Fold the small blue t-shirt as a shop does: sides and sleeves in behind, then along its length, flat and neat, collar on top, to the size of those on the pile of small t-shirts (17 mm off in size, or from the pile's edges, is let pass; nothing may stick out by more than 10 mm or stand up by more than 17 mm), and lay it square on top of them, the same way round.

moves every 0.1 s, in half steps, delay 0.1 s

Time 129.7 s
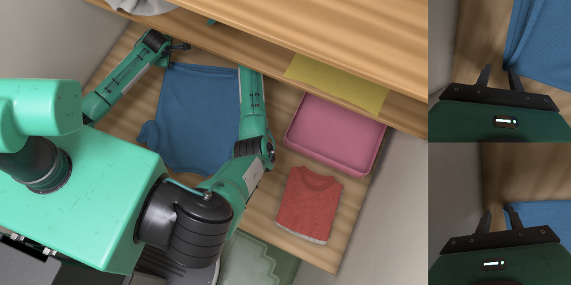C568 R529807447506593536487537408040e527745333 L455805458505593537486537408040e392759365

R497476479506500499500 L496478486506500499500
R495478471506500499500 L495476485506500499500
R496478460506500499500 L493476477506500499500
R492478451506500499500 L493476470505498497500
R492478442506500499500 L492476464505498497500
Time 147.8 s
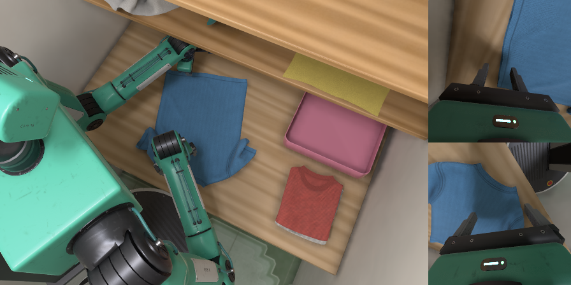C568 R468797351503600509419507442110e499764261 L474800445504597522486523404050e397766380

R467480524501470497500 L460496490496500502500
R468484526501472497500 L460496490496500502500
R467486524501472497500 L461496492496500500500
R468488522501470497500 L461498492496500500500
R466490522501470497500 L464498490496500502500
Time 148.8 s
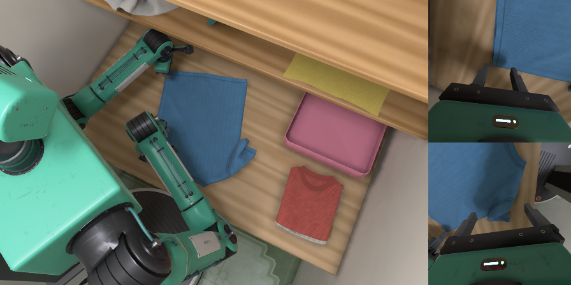C568 R451792363503599512462512408110e500761282 L456800441503599515486515402050e383767376

R480500509502472499500 L483498497498500501500
R483500506502472499500 L486498498
R486500504501472497500 L489498496
R492500502501482497500
hold
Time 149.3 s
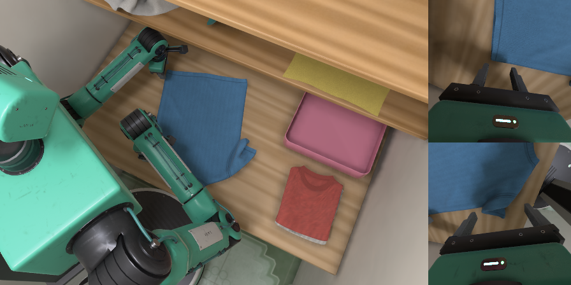C568 R447792366502599513486514402110e503758287 L452800441502599514486514402050e381767376

hold
L499498498
hold
Re526482517
Re551464533
Re559454541
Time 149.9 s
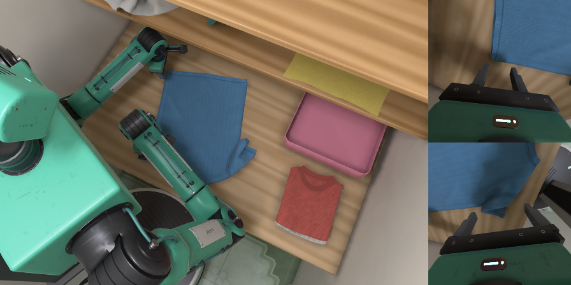C568 R447792366502599514486514402110e508755290 L452800441502599514486514402050e381767376

Re555450542
Re552448544
Re548444546
R498498496e545440548
Re539438550
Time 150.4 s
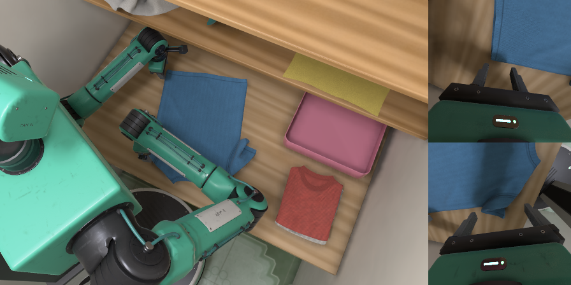C568 R447792366502599514486514402110e521740303 L452800441502599514486514402050e381767376

Re531444543
R499498498498500501500
hold
R500498496
hold
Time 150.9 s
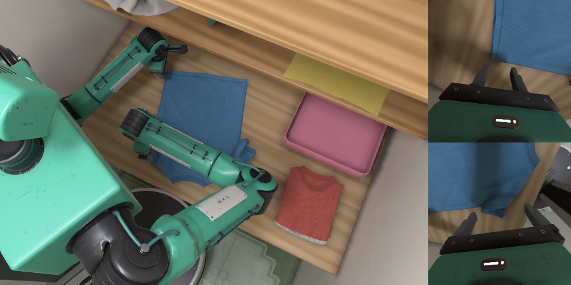C568 R447792366502599513486513402110e525733309 L452800441502599514486514402050e381767376

hold
R492502502498508501484 L502500499498500501496
R481504507496516502467 L501502502496500500491
R475506512496518502500 L500506504496500500500
R473510513496518502484 L500508504496500500496
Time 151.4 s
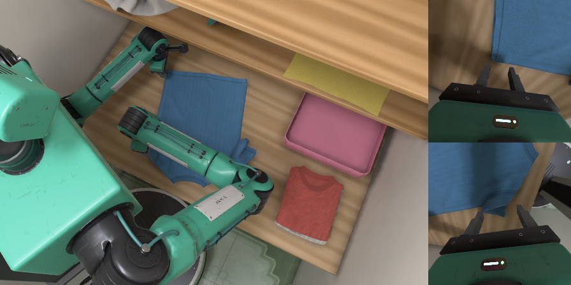C568 R444793367502599511477511403077e520735310 L453801442502599511486512402041e382767377

R471514514496518502500 L502510504494500501500
R468516513495516503484 L502510504495500503495
R471520514495516503500e467512515 L500512504496500502500
R473522513496518502484 L500512504496500500496
R476526511496518502500 L501514502496500500500
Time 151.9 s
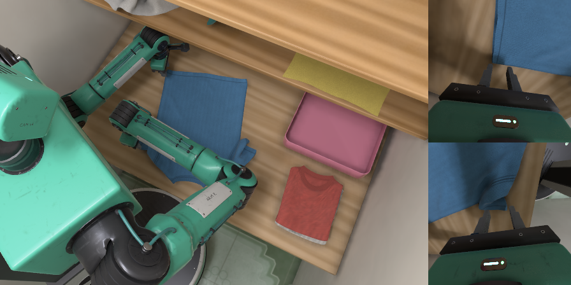C568 R436798371501600506461506408028e511740314 L453805444501600506485506401028e384767379

R479528508496518502500 L501512502496500502500
R485530505496518502500 L500514500496500502500
R488530503496518502500 L500512500496500500500
R491530500496518502500 L501512497494500501500
R493526499496516502500 L501510497
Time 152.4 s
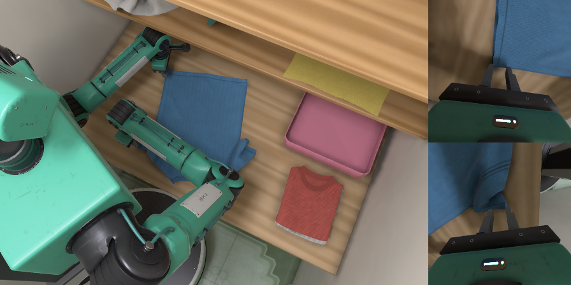C568 R432807373500600501445501416028e503745313 L453809444500600501485501401028e385766380

R497522499498510501500 L499508498498500501500
R499518498501506502500 L499506498
R498510496
hold
hold
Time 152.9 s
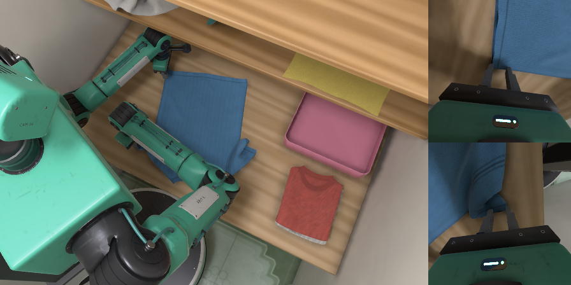C568 R431811373499600501441500419028e501747312 L453810445500600500485500401028e386766380

hold
R499502498 L499502498
R499508498 L499508498
R499512498 L498510496
R499512498 L500510496
R499510498500500500500 L501508497
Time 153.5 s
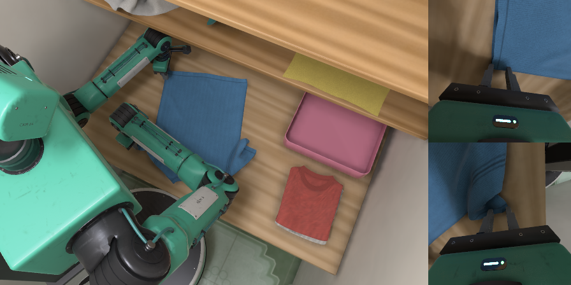C568 R431814373499600500441500419028e501747311 L453813444500600500485500401028e385766380

R501508497 L499506498
R501506497 L499504498
R500506496 L499504498
hold
R501504497
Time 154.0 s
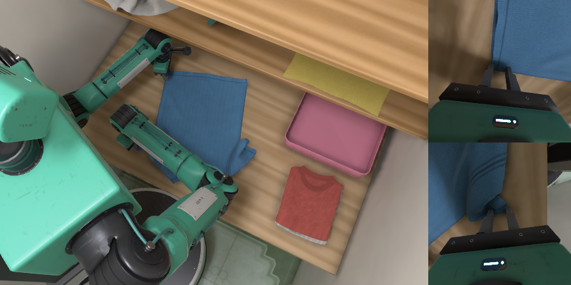C568 R431814373499600501441500419028e500747311 L453814445500600501485501401028e385766380

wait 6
R501504497500500500495 L499502498498500501495
L500502496
R500504496498500501496 L499502494500500500494
L498504490
R500504496499500498495 L498502490500500500495
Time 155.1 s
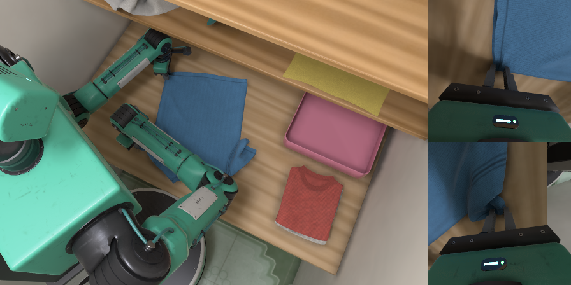C568 R431814374499600500441500419020e500747311 L453814444500600500485500401020e385766380

L498502490
R500504496500500500496 L498504492500500500496
L498504492
R500504496498500501497 L498504490498500501497
L498504490
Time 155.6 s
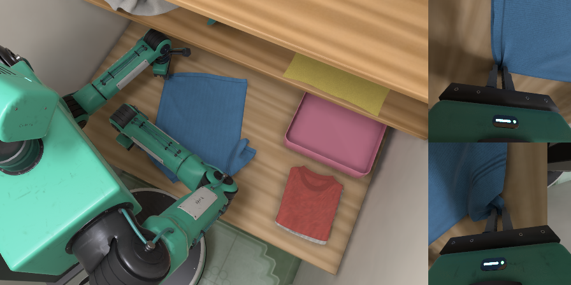C568 R431814373500600500441500419008e500747311 L453814443501600500485500401007e385767379

R501504497500500500495 L498504492500500500495
L498504492
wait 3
L497504495
L497504495499500503500
hold
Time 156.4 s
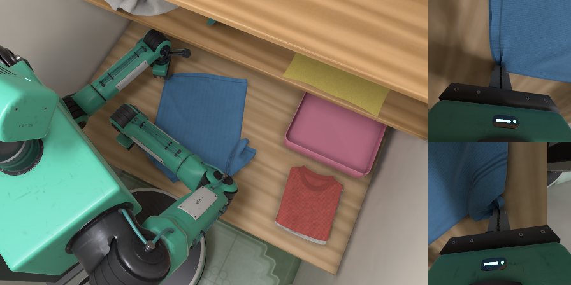C568 R431814374500600500441500419004e500747311 L453814442501600501486501401003e384767378

hold
hold
R496498497503500501500 L497500495
R491494495504502503500 L497494495498500501500
R487490495506502504500 L498490496
R485486496509502505500 L496488497
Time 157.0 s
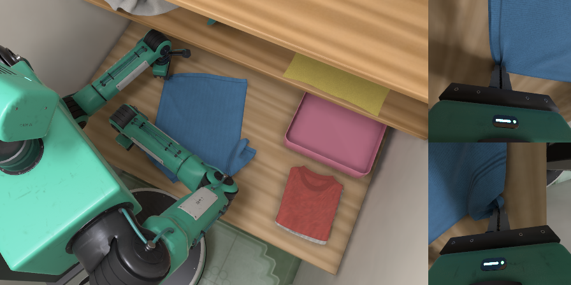C568 R430814373498600502440501420003e500748310 L453813442500600500486500401003e384767378

R482486495511502506500 L495488498
R480488496512500507500 L493488499
R479492497513500509500 L493492499
R479496497515502508500 L493496499
R479498497515502508500 L493498499
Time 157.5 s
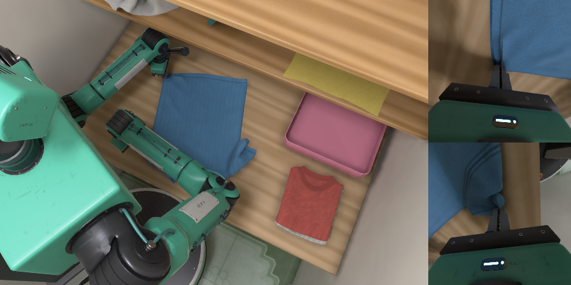C568 R425811373492599512440505420003e501749307 L451811442500600500486500401003e383767378

R478498495515502508500 L491498500
R480500494514502507500 L491498500
R480500496512500507500 L491498500
R481498498512500507500 L491498500
R483498497511500506500 L493498499
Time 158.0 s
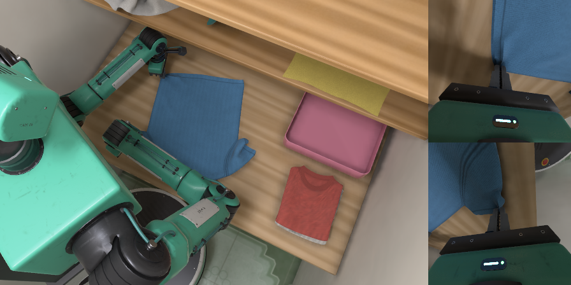C568 R419811373485595526438511422003e501753301 L449811442500600500486500401003e381767378

R487498495509500505500 L492498497
R489498496506500504500
L496498497
hold
hold
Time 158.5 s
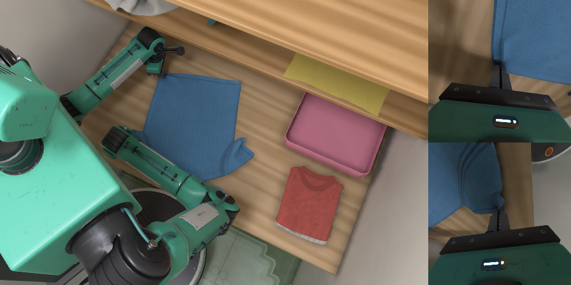C568 R416811372482593531437514423003e501754299 L447811442500600500486500401003e380767378

hold
hold
R497498499502498499500 L497498499
R497498504 L496498500
R496498506502496499500 L493498499
R495498509 L491498500
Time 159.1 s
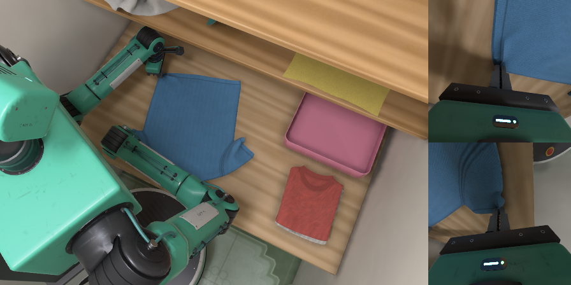C568 R416811373482593532439514422003e501753300 L447811442500600500486500401003e380767378

R494498510500494500500 L489498501
R494496510500494500500 L489496501
R495496509501494502500 L490496498
R495496509501494502500 L490498498
R497498508 L493498499
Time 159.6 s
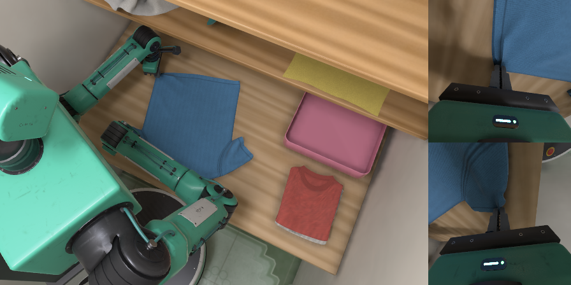C568 R415810376479593531443514419003e500752303 L444811443500600500486500401003e378767378

R496498506502496499500 L493498499
hold
R499498498500500500500
hold
hold
R500486496500496500500 L501492497506498504500
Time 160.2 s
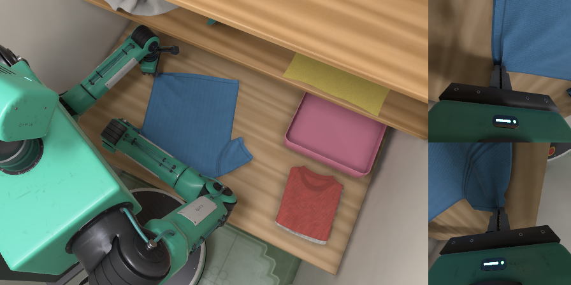C568 R414810378479593531444514418003e500752304 L443811443500600500486500401003e377766378

R503472496499494498500 L501486497511498506500
R507464497501492497500e519482517 L503484496512500507500
R509462496502492499500 L505484497512500507500
R514464496502492499500 L508482498512500507500
R518462496502490499500 L507482497512498507500
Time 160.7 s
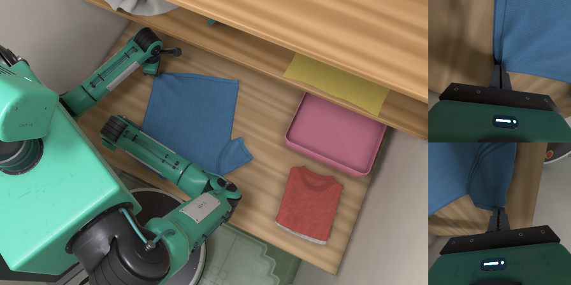C568 R416803377478593530449515415003e505748307 L444808443494599509486509401003e377767378

R522462494502490499500 L509482496513498509500
R526464494502492499500 L512484497513498509500
R532468492502492499500 L514486496513498509500
R536468492502490499500 L517486494513498509500
R538472491502490499500 L520486495514498511500
